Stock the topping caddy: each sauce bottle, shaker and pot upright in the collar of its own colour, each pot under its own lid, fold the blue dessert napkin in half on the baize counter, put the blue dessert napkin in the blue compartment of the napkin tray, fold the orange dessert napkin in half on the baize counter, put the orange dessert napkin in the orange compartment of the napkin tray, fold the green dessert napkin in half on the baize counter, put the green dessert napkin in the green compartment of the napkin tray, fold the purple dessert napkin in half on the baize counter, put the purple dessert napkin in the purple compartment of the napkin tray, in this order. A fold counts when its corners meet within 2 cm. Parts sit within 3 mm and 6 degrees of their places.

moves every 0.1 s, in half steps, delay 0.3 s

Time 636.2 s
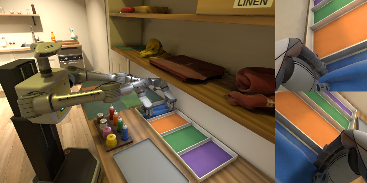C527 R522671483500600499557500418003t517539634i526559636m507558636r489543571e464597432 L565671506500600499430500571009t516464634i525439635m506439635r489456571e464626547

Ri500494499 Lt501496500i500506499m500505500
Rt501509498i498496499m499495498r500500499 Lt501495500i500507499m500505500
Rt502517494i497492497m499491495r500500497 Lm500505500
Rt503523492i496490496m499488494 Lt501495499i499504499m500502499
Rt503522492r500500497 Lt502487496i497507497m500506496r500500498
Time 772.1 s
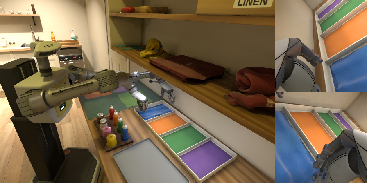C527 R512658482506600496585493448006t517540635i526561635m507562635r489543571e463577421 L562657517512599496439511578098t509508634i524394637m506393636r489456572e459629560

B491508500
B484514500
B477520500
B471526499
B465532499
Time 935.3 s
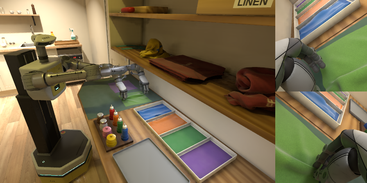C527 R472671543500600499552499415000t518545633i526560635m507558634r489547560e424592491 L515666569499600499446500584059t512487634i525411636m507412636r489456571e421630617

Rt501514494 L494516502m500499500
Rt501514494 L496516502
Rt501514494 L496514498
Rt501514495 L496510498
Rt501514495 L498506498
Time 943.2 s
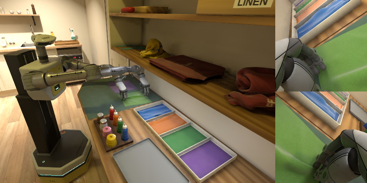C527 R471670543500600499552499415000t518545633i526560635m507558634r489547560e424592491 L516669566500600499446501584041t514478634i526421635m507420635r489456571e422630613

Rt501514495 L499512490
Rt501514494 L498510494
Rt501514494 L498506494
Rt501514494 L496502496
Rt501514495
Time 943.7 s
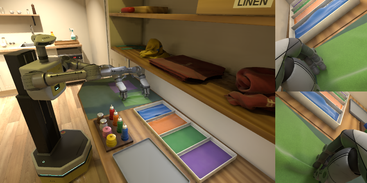C527 R472671543500600499552499415000t518545633i526560635m507558634r489547560e424592491 L517672564499600499448501586041t514478634i525421635m507420635r489456571e423630610

Rt501514495
Rt501514495 L498498498
Rt501514495
Rt501514494
Rt501514494 L496498498
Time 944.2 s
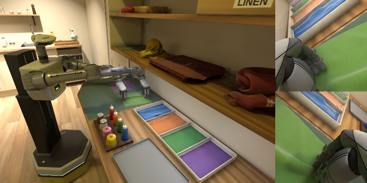C527 R471670543500600499552499415000t518545633i526560635m507558634r489547560e424592491 L517673564500600499448501586041t514478634i525421635m507420635r489456571e423631610

Rt501514494 L496502500
Rt501514495 L496504500
Rt501514495 L496506498
Rt501514495 L496508498
Rt501514494
Rt501514494 L496506498500502500500
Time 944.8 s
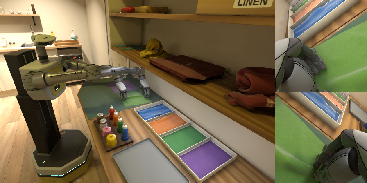C527 R471670543500600499552499415000t518545633i526560635m507558634r489547560e424592491 L517673564500600499448501586041t514478634i525421635m507420635r489456571e423631610

Rt501514494
Rt501514495 L496506498500500500500
Rt501514495
Rt501514495
Rt501514495 Li501499501m500499501
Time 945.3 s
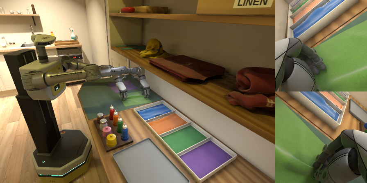C527 R471670543500600499552499415000t518545633i526560635m507558634r489547560e424593491 L517673563500600499449501586041t514478634i525421635m507421635r489456571e423631609

Rt501514494
Rt501514494 Lt500497500i500502500m500502500
Rt501514494 Lt501494500i500505500m500506500
Rt501514495 Lt502490500i500509500m500509500
Rt501514495 Lt502488500i500512500m500511500
Rt501514495 Lt500494499i500504499m500503499
Rt501514494 Lt502482495i499512497m500509497r500500498
Rt501514494 Lt503471489i498518494m499514494r500500497
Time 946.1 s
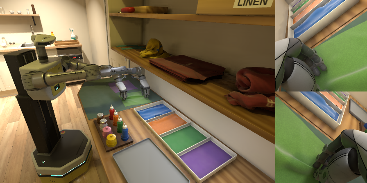C527 R471670543500600499552499415000t518545633i526560635m507558634r489547560e424592491 L517673563500600499449501586030t515472634i526424636m507427635r489456571e423631609

Rt501514494 Lt503469487i497520494m499516494r500500497
Rt501514495 Lt501480491i498514496r500500497
Rt501514495 Lt500486494i498512497m500504499r500500497
Rt501514495 Lt500490496i499511497m500501500r500500497
Rt501514495 Lt499493498i499510498m500500502r500499497
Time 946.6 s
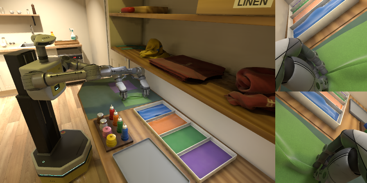C527 R471670543500600499552499415000t518545633i526560635m507558634r489547560e424592491 L517673563500600499449501586000t519451629i525436633m506444630r489456568e423631610

Rt501514494 Lt499499500i499507498m500498502r500499497
Rt501514494 Lt498502501i499505499m501497502r500499497
Rt501514494 Lt498504502i500504499m501497502r500499497
Rt501514495 Lt498505502i500503500m501497502
Rt501514495 Lt498505502i500501500m500497502r500499500
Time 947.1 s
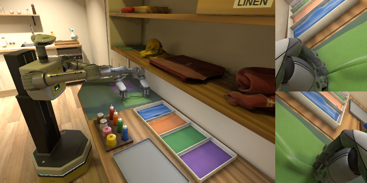C527 R471670543500600499552499415000t518545633i526560635m507558634r489547560e424592491 L517673563500600499449501586000t519452630i525437634m506444632r489455563e423631610

Rt501514495 Lt499504502r500500502
Rt501514494 L496506502t499504501m500498501r500501504
Rt501514494 Lt499503501i500500501m500498501r500501504
Rt501514494 Lt500499500i500502500m500501500r500501504
Rt501514495 Lt500493498i499505499m500503499r500500501
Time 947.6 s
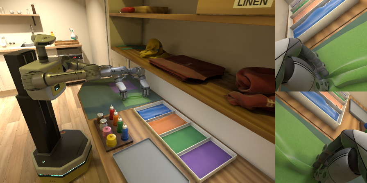C527 R471670543500600499552499415000t518545633i526560635m507558634r489547560e424592491 L517673563500600499449501586002t517458633i525438634m507440634r489454562e423631610

Rt501514495 Lt501487495i499507497m500506497r500499498
Rt501514495 Lt501488496i499508498m500505498
Rt501514495 Lt500490497r500499497
Rt501514494 L496504502t500491497r500499497
Rt501514494 L496504500t500490496i498508497m499503499
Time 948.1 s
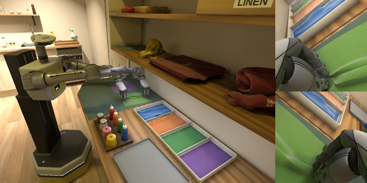C527 R471670543500600499552499415000t518545633i526560635m507558634r489547560e424593491 L517673563500600499449501586000t518454632i526439634m507444633r489455565e423631609

Rt501514494 L494504500t500489496i498509497r500499498
Rt501514495 L494502500t500489496
Rt501514495 Lt500489496m500502499
Rt501514495 L496502502t501489496
Rt501514495 Lt501489496
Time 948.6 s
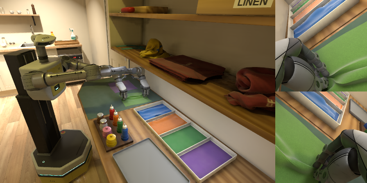C527 R471670543500600499552499415000t518545633i526560635m507558634r489547560e424592491 L517673563500600499449501586000t518454632i526439635m506446632r489453561e423631610

Rt501514494 Lt501489496m500502499
Rt501514494 Lt501489496
Rt501514494 Lt501489495
Rt501514495 Lt501489495
Rt501514495 Lt501489495
Rt501514495 Lt501489496
Rt501514494 Lt501489496i498509497
Rt501514494 L496500500t501489496
R500496498t501514494 L496496500t501489496
R500494496t501514495 L496492500t501489496
R500490496t501514495 L498486500t501489496
R500488496t501514495 L498480498t501489496
R500486494t501514495 L496478498t501489496i498509497m500503499
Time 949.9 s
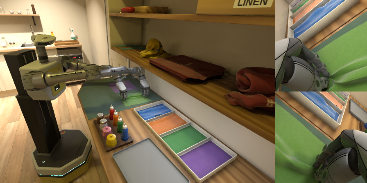C527 R472670543500600499552499415000t518545633i526560635m507558634r489547560e424592491 L517673564500600499449501586000t518454633i526440635m506446632r489453561e423631610

R500486494500500498500t501514494 L496480500t501489495
R500486494498500498500t501514494 L496480500498498498500t501489495
R500486494t501514494 L496480500t501488496
R500486496498500498500t501514495 L496484500498498498500t501488496i498509497
R498488496498500498500t501514495 L496486498t501488496
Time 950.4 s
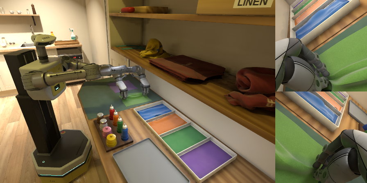C527 R472667542501600499552499415000t518545633i526560635m507558634r489547560e424590491 L517669564500600499449501586000t518454633i526440635m506447632r489453561e423629611

R498492496t501514495 L496490498498500498500t501488495i498510497m500503499
R498494496t501514494 L496492500t501488495
Rt501514494 Lt501488495
Rt501514494 Lt501487495i497510496
Rt501514495 Lt501487495
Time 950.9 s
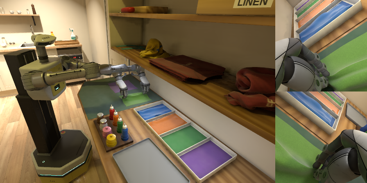C527 R473665542501600497552497415000t518545633i526560635m507558634r489547560e423589490 L517665564502600497448503585000t518454633i526440636m506447633r489453561e423629613

Rt501514495 Lt501487495m500503498
Rt501514495 Lt501487495
Rt501514495 Lt501487495
Rt501514494 Lt501487495
Rt501514494 Lt501487495
Rt501514494 Lt501487495
Rt501514495 Lt501487495m499503499
Rt501514495 Lt501487495
Rt501514495 Lt501487495
Rt501514494 Lt501487495
R498492498498500498500t501514494 L496492498498498498500t501487495
R498484496494498496500t501514494 L496482496496498496500t501487495
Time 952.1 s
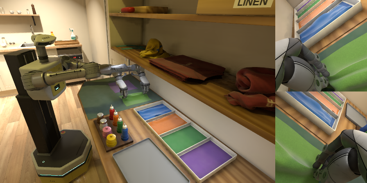C527 R473665542501600497552497415000t518545633i526560635m507558634r489547560e423589490 L517665564501600497448504585000t518454633i526440636m506448633r489453561e423629613

R498474494490498493500t501514495 L494472496492498495500t501487495
R497466490485496491500t501514495 L492464495486496493500t501487495
R495462484483496489500t501514495 L491458489483496491500t501487495
R495460478483496489500t501514494 L491456483483496489500t501487495
R494462470485498491500t501514494 L492458474485496491500t501487495
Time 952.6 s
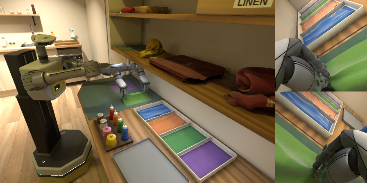C527 R473660540506599490553489416000t518545633i526559635m507558634r489547560e422585492 L517661563505599491446511584000t518453633i526440636m506448633r489453561e421631616

R494464464488498493500t501514494e490462499 L494462468487496491500t501487495
R493464460488500493500t501514495e488458499 L494466462488496493500t501487495
R495464460487500491500t501514495i498492497e488460497 L491466460487496491500t501487495
R495466460487500491500t501514495e488460499 L491464460487498491500t501487495
R495466460488500493500t501514494e486460499 L493466460487498491500t501487495
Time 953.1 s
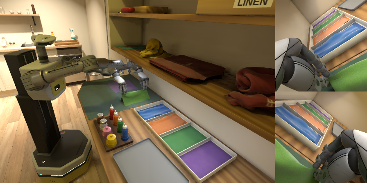C527 R472651532515596478554474420000t518545633i526559635m507558634r489547560e420575491 L516651556514597478445526579000t518453633i526440636m506448633r489453561e420634619

R494468462488500495500t501514494 L496470464488498493500t501487495
R496470466490500495500t501514494 L496474468490498495500t501487495
R496478474492500495500t501514495 L494476474492498495500t501487495
R495482482494500496500t501514495e494486502 L495482480496498494500t501487495
R495488488496500498500t501514495e494488506 L497488488498498496500t501487495i498511496
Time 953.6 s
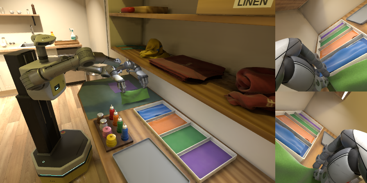C527 R472642523521592468552462424000t518545633i525559635m507558634r489547560e417564489 L515643547521593469445538575000t518453633i526440636m506448633r489453561e419637617

Rt501514495 L498492494t501487495
R498498498t501514494 Lt501487495
Rt501514494 Lt501487495
Rt501514494 Lt501487495
Rt501514495 Lt501487495
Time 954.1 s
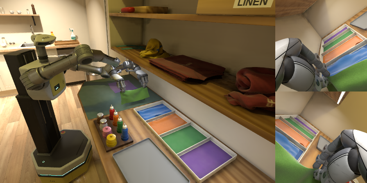C527 R472640520523591466551459425000t518545633i525559635m507558634r489547560e415561489 L515640544524591467445541573000t518453633i527440636m506448633r489453561e419637617

Rt501514495 Lt501487495
Rt501514495 Lt501487495
Rt501514495 Lt501487495
Rt501514494 Lt501487495
Rt501514494 Lt501487495
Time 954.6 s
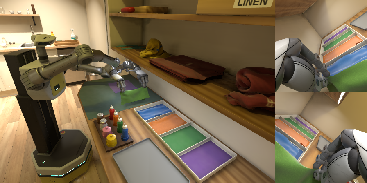C527 R472640520523591466551459425000t518545633i525559635m507558634r489547560e415561489 L515640544524591467445541573000t518453633i527440636m506448633r489453561e419637617

Rt501514494 Lt501487495
Rt501514495 Lt501487495
Rt501514495 Lt501487495
Rt501514495 Lt501487495
Rt501514495 Lt501487495
Rt501514494 Lt501487495
Rt501514494 Lt501487495m500503498
Rt501514494 Lt501487495
Rt501514495 Lt501487495
Rt501514495 Lt501487495
Rt501514495 Lt501487495
Rt501514495 Lt501487495
Rt501514494 Lt501487495
Rt501514494 Lt501487495
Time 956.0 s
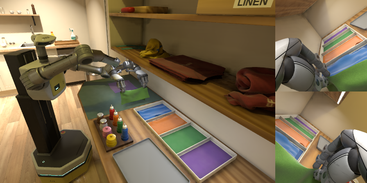C527 R472640520523591466551459425000t518545633i525559635m507558634r489547560e415561489 L515640544524591467445541573000t518453633i527440636m506448633r489453561e419637617

Rt501514494 Lt501487495
Rt501514495 Lt501487495
Rt501514495 Lt501487495
Rt501514495 Lt501487495
Rt501514495 Lt501487495
Rt501514494 Lt501487495
Rt501514494 Lt501487495
Rt501514494 Lt501487495
Rt501514495 Lt501487495
Rt501514495 Lt501487495
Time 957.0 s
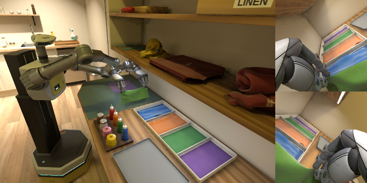C527 R472640520523591466551459425000t518545633i525559635m507558634r489547560e415561489 L515640544524591467445541573000t518453633i527440636m506448633r489453561e419637617

Rt501514495 Lt501487495
Rt501514494 Lt501487495
Rt501514494 Lt501487495
Rt501514494 Lt501487495
Rt501514495 Lt501487495
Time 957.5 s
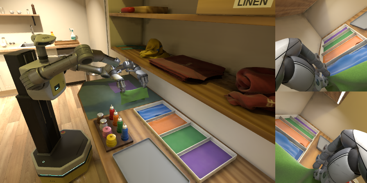C527 R472640520523591466551459425000t518545633i525559635m507558634r489547560e415561489 L515640544524591467445541573000t518453633i527440636m506448633r489453561e419637617

Rt501514495 Lt501487495
Rt501514495 Lt501487495
Rt501514495 Lt501487495
Rt501514494 Lt501487495
Rt501514494 Lt501487495
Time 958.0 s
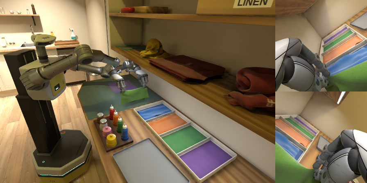C527 R472640520523591466551459425000t518545633i525559635m507558634r489547560e415561489 L515640544524591467445541573000t518453633i527440636m506448633r489453561e419637617

Rt501514494 Lt501487495
Rt501514495 Lt501487495
Rt501514495 Lt501487495
Rt501514495 Lt501487495
Rt501514495 Lt501487495
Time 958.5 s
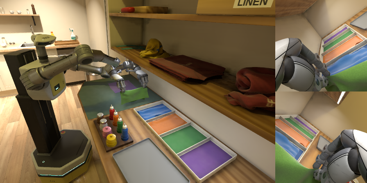C527 R472640520523591466551459425000t518545633i525559635m507558634r489547560e415561489 L515640544524591467445541573000t518453633i527440636m506448633r489453561e419637617

Rt501514494 Lt501487495
Rt501514494 Lt501487495
Rt501514494 Lt501487495
Rt501514495 Lt501487495
Rt501514495 Lt501487495
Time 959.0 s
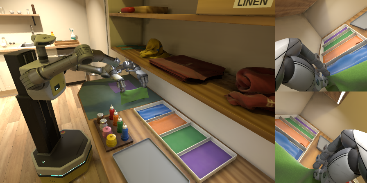C527 R472640520523591466551459425000t518545633i525559635m507558634r489547560e415561489 L515640544524591467445541573000t518453633i527440636m506448633r489453561e419637617

Rt501514495 Lt501487495
Rt501514495 Lt501487495
Rt501514494 Lt501487495
Rt501514494 Lt501487495
Rt501514494 Lt501487495
Rt501514495 Lt501487495
Rt501514495 Lt501487495
Rt501514495 Lt501487495
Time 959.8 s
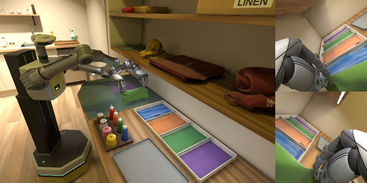C527 R472640520523591466551459425000t518545633i525559635m507558634r489547560e415561489 L515640544524591467445541573000t518453633i527440636m506448633r489453561e419637617

Rt501514495 Lt501487495
Rt501514494 Lt501487495
Rt501514494 Lt501487495
Rt501514494 Lt501487495
Rt501514495 Lt501487495
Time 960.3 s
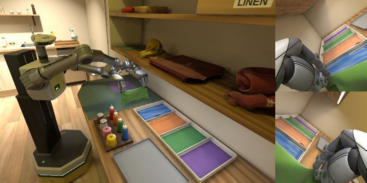C527 R472640520523591466551459425000t518545633i525559635m507558634r489547560e415561489 L515640544524591467445541573000t518453633i527440636m506448633r489453561e419637617

Rt501514495 Lt501487495
Rt501514495 Lt501487495
Rt501514495 Lt501487495
Rt501514494 Lt501487495
Rt501514494 Lt501487495
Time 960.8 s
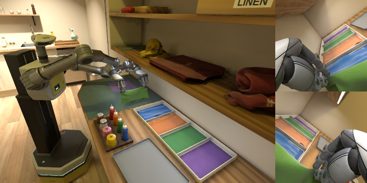C527 R472640520523591466551459425000t518545633i525559635m507558634r489547560e415561489 L515640544524591467445541573000t518453633i527440636m506448633r489453561e419637617

Rt501514494 Lt501487495
Rt501514495 Lt501487495
Rt501514495 Lt501487495
Rt501514495 Lt501487495
Rt501514495 Lt501487495
